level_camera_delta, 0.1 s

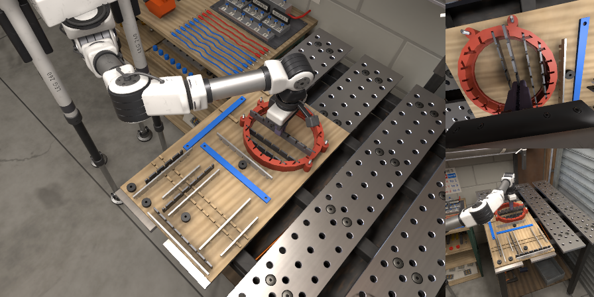R 169 778 535, 0 100 -1, -66 -1 -75, 4. Base. Camera 859, 1 85 52, 100 -1 0

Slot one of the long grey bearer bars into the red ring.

R500507500500500500497 B500500500
